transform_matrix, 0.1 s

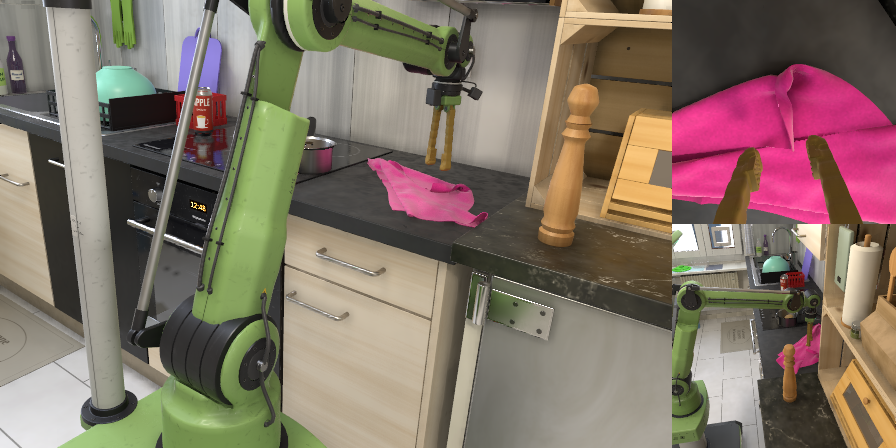R 770 29 981, -1 0 -100, -46 -89 0, 42. Camera -431 -527 1312, 76 54 -36, 59 -81 5
matrix: 0.890 -0.457 -0.009 0.770 -0.457 -0.890 0.001 0.029 -0.008 0.003 -1.000 0.981; gripper: 0.042

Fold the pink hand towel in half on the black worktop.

matrix: 0.904 -0.427 -0.004 0.770 -0.427 -0.904 -0.006 0.027 -0.001 0.007 -1.000 0.956
